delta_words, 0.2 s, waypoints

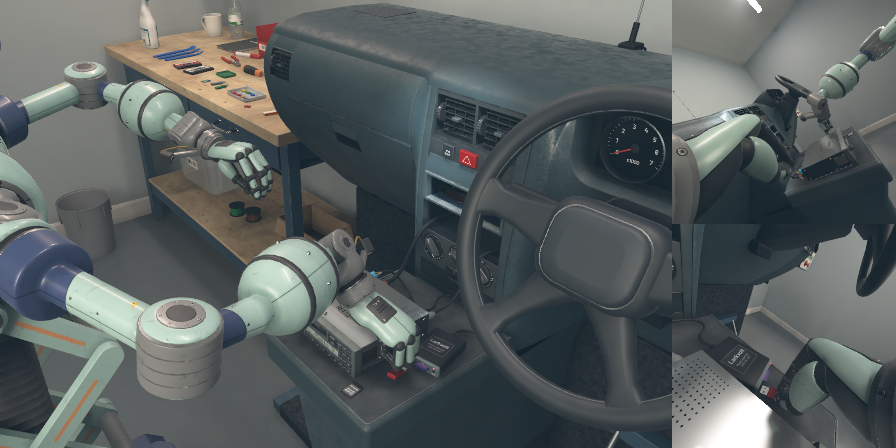R 89 686 763, 12 99 5, 75 -6 -66, 0, tips 15 37 123, 17 52 124, 6 44 66, -10 42 58. L -172 538 1103, 50 79 -36, -64 61 46, 0, tips 14 -45 123, 22 -52 126, 4 -50 125, -12 -51 122. Camera 713, -1 49 87, 100 2 0

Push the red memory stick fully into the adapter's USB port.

R right 1 up 4 near 1 tipaway 4 tipleft 1t500503499i500499499m500500499r500501499 L right 0t501496498i499506498m500502499r500500500
